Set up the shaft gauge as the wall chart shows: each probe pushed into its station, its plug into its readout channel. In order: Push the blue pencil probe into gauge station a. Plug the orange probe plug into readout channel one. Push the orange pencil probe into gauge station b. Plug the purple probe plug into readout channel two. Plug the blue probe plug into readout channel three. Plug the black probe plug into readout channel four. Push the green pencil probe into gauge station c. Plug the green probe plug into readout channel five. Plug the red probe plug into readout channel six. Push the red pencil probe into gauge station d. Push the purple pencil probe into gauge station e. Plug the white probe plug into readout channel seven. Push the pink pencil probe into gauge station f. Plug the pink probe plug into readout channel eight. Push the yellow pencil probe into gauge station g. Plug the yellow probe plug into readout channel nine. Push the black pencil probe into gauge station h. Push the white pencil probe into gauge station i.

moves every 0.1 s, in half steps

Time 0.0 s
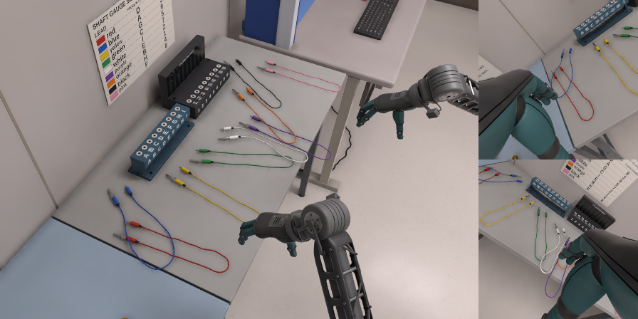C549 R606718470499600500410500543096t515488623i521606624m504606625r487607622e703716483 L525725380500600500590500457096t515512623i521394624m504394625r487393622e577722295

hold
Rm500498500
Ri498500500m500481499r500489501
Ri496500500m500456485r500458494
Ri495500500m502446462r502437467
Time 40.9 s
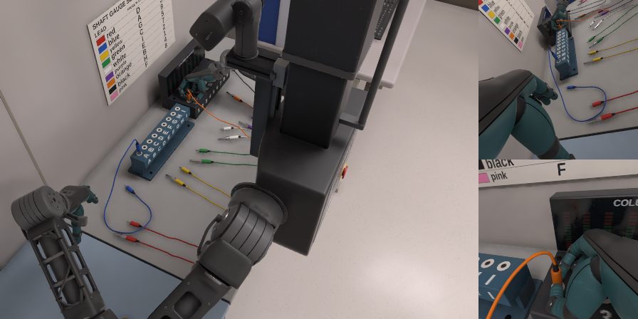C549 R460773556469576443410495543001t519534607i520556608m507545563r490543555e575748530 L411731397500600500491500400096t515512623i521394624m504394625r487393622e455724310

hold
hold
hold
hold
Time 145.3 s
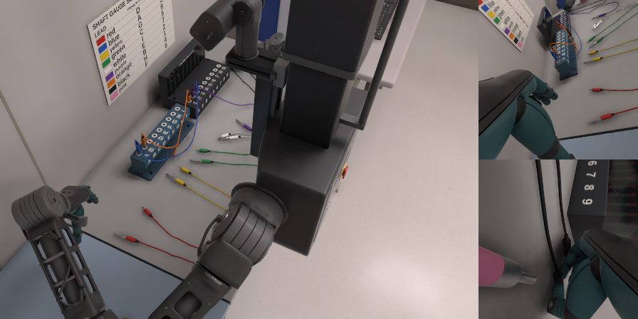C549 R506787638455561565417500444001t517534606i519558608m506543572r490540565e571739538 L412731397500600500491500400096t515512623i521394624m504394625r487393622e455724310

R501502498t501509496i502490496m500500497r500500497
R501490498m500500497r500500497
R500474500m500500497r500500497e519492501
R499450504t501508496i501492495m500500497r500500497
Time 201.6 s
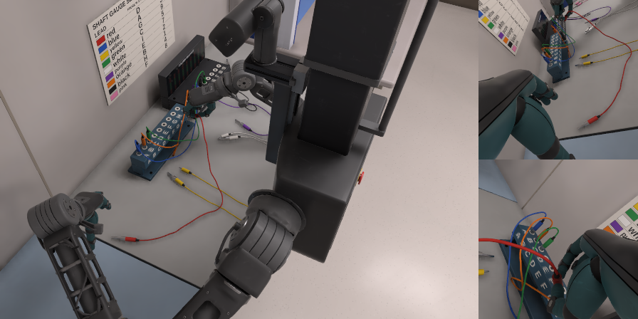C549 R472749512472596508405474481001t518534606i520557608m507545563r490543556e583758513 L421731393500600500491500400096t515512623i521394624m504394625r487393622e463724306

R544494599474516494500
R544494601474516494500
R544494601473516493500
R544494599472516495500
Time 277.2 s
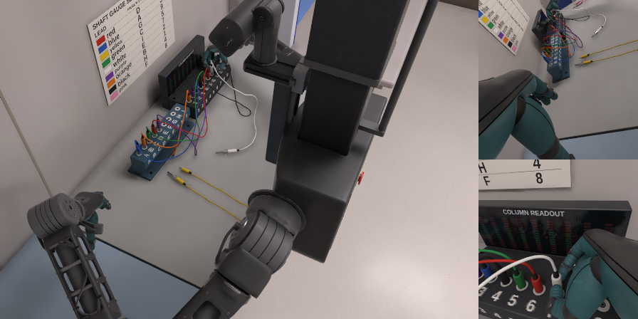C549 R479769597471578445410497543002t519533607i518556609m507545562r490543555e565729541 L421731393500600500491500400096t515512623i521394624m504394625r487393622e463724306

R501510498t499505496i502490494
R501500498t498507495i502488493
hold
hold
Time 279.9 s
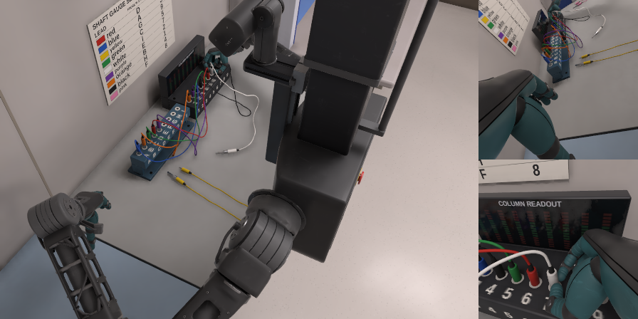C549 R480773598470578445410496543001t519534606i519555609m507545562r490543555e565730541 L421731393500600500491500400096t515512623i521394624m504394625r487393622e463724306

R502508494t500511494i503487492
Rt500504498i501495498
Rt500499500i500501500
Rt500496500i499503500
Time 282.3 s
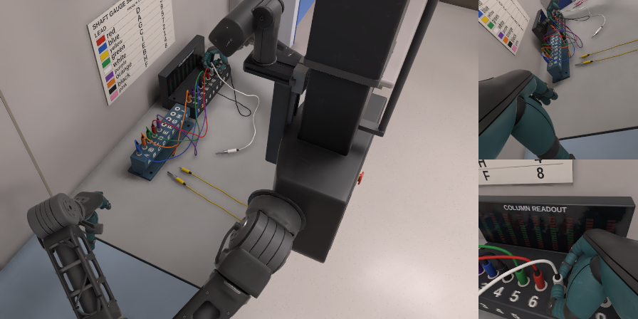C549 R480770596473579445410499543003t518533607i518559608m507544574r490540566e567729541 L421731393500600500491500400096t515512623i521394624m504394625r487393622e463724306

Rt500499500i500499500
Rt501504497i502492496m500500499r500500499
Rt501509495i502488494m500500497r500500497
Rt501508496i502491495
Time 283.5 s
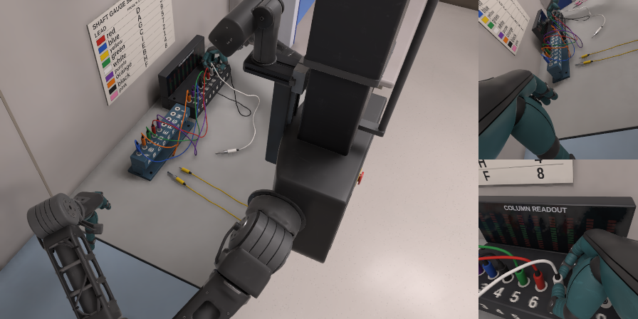C549 R480770596473579445410499543001t517535606i518558608m507544565r490541558e567729541 L420731393500600500491500400096t515512623i521394624m504394625r487393622e463724306

Ri503485490m500501498r500501498
hold
R503502499
R503506499
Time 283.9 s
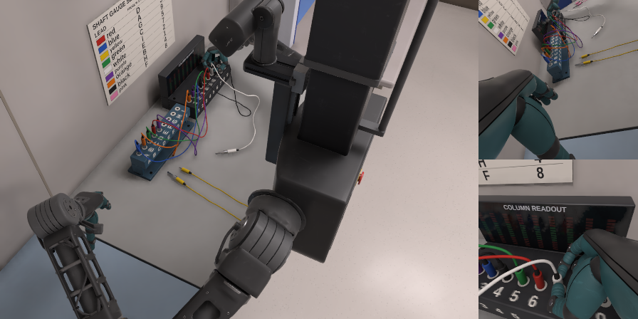C549 R480770596473579445410499543001t518535606i520558608m507545563r490542556e567729541 L421731393500600500491500400096t515512623i521394624m504394625r487393622e463724306

R503510499
R503514499502500501500
R503518499
R503520497
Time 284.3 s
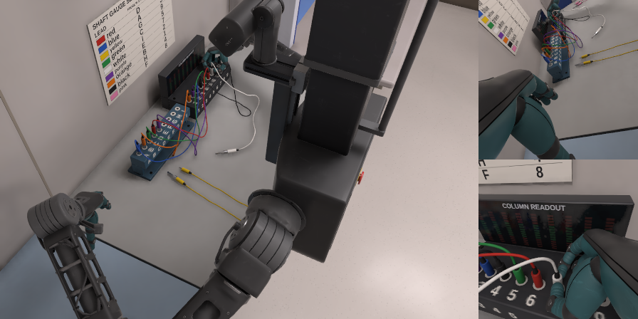C549 R480771597472579446410498543002t519535605i520558608m507545563r490542556e567730541 L421731393500600500491500400096t515512623i521394624m504394625r487393622e463724306

R503520497
hold
R502516494
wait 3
R502514494t500511495i501489494r500501500
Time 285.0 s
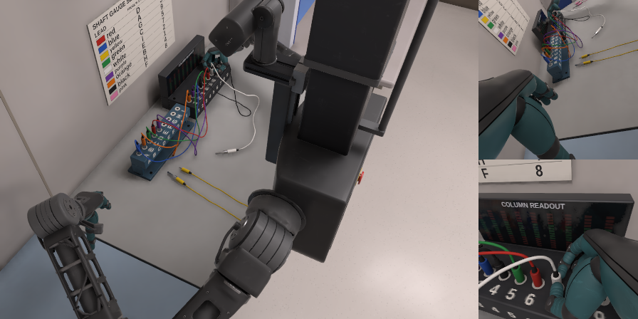C549 R480772597472579446410498543002t520535605i520558607m507545563r490542556e566730541 L421731393500600500491500400096t515512623i521394624m504394625r487393622e463724306

Rt500504498i500496498r500501500
Rt500499500i499501500r500499500
Rt500496500i499503500r500499500
Rt500494500i500505500
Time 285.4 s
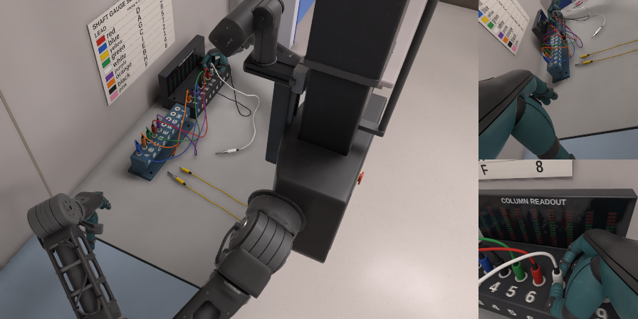C549 R480773596473579445410498543005t520532605i520560608m507545563r490542556e566730541 L421731393500600500491500400096t515512623i521394624m504394625r487393622e463724306

Rt499494502i499507500m500499505r500499504
R502500501t499497501i498506500m500499506r500499505
Rt499499501i498503500m500500506r500499505
R501500503t499500500m499500506r500499509
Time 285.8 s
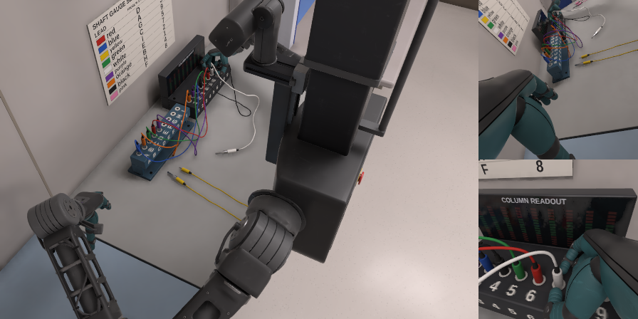C549 R480773596473579446410498543012t519528606i518567608m507544569r490541560e566730541 L421731393500600500491500400096t515512623i521394624m504394625r487393622e463724306

R506488513t499500500i499499500m499499505r500500508
R515474523r500501508
R529458529m500500502r500500502
R546452525r500500498
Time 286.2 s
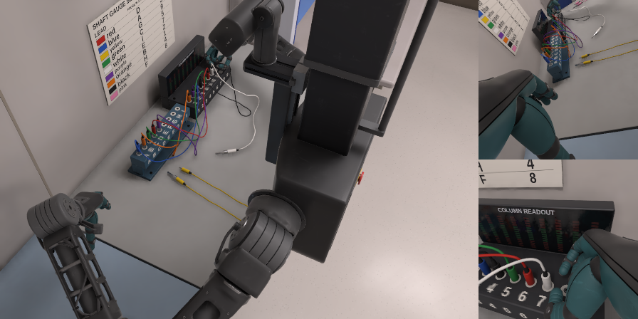C549 R485766601473579446410498543011t518528606i517566608m506543574r490540569e566727542 L420731393500600500491500400096t515512623i521394624m504394625r487393622e463724306

R566454503
R580458478r500500498
R585460465497500501500e604506481
R586458463e594508475
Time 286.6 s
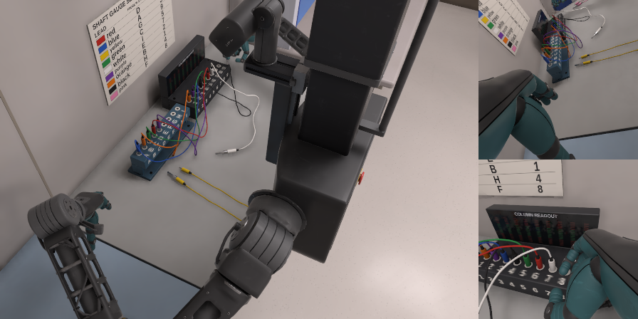C549 R502757597472579446410498543012t518528606i517566608m506544574r490540566e585726541 L421731393500600500491500400096t515512623i521394624m504394625r487393622e463724306

R586458463e587504470
R586458463e578506466
R585460465498500499500
R583462464
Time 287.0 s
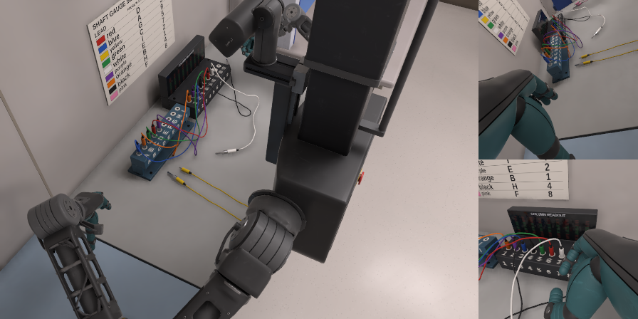C549 R521747589473580446410498543012t518528606i517566608m506544574r490540566e603728534 L421731393500600500491500400096t515512623i521394624m504394625r487393622e463724306

R575466468
R566470475
R550476481
R536484486
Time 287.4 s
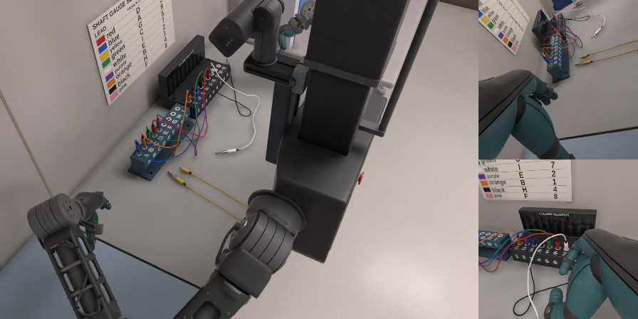C549 R533741583473579446410498543012t518528606i517566608m506544574r490540566e610731527 L421731393500600500491500400096t515512623i521394624m504394625r487393622e463724306

R520492493
hold
R500500500
hold
B501500500
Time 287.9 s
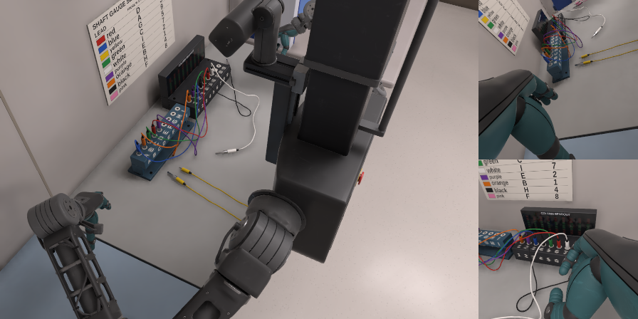C549 R535741582473579445409498542012t518528606i517566608m506544574r490540566e611732526 L421731393500600500491500400096t515512623i521394624m504394625r487393622e463724306

B509500500
B524500500
B539500500
B549500500
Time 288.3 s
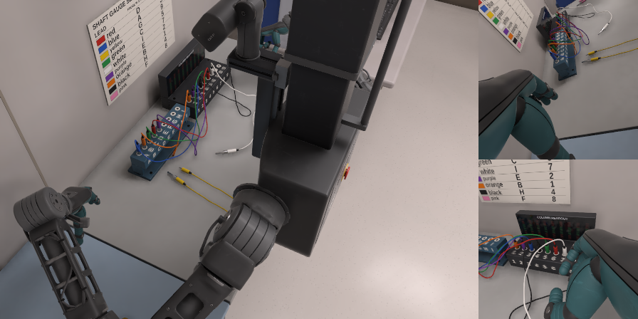C549 R524741588473579445410498543012t518528606i517566608m506544574r490540566e603732530 L410731398500600500491500400096t515512623i521394624m504394625r487393622e455724310

B552500500
B547500500
B536500500
B521500500
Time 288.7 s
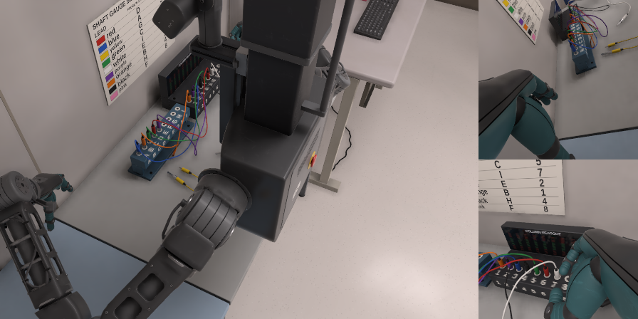C549 R506740596473579445409498542012t518528606i517566608m506544574r490540566e584732538 L392731406500600500491500400096t515512623i521394624m504394625r487393622e437724318

hold
hold
hold
hold
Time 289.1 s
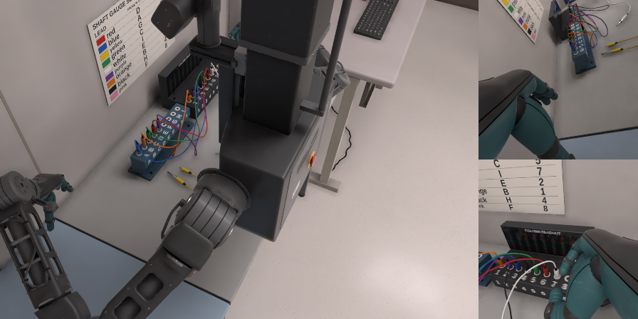C549 R507741596473579445409499542012t518528606i517566608m506544574r490540566e583732539 L393731406500600500491500400096t515512623i521394624m504394625r487393622e435724319

hold
hold
hold
R507502505506496502500
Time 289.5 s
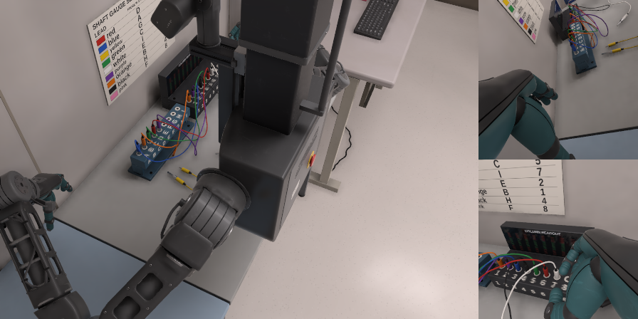C549 R507741596473579445409498542012t518528606i517566608m506544574r490540566e583732539 L393731406500600500491500400096t515512623i521394624m504394625r487393622e435724319

R511504511511490504500
R517506516515484506500
R523508518517482507500
R526508521521478506500
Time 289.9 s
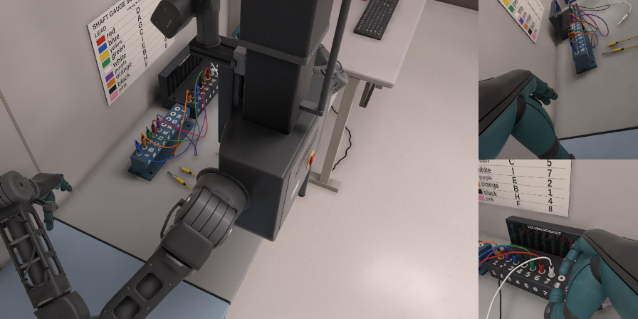C549 R511742599475583451406490532012t518528606i517566608m506544574r490540566e582732540 L392731406500600500491500400096t515512623i521394624m504394625r487393622e435724319

R530510523525476508500
R532510523524476510500
R530510523524476510500
R530510523525476508500
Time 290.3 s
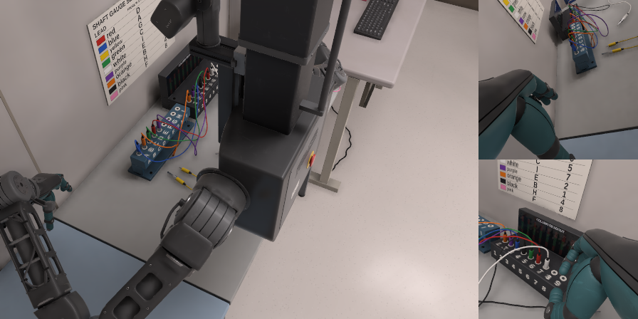C549 R518745605477591465403479509012t518528606i517566608m506544574r490540566e581730542 L392731406500600500491500400096t515512623i521394624m504394625r487393622e435724319

R532510523525476508500
R531510525524476510500
R529510524524476510500
R530512523525476508500
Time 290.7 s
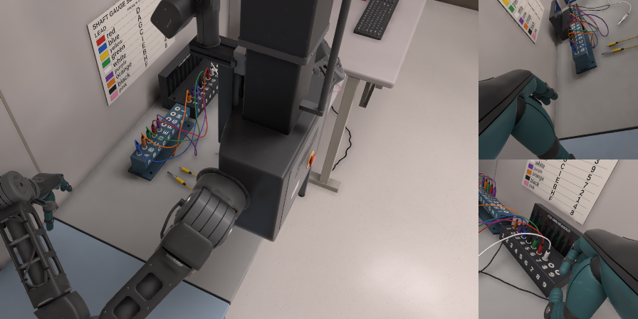C549 R525747611475594478405472487012t518528606i517566608m506544574r490540566e579728544 L392731406500600500491500400096t515512623i521394624m504394625r487393622e435724319

R532512523525476508500
R532512523525476508500
R532512523525476508500
R532512523525476508500
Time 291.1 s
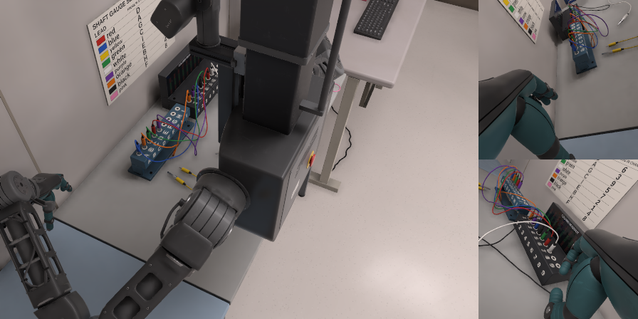C549 R532750617472596492411471465012t518528606i517566608m506544574r490540566e578725546 L392731406500600500491500400096t515512623i521394624m504394625r487393622e435724319

R530516523524476510500
R526522521524476510500
R522526520525476508500
R517532516525476508500
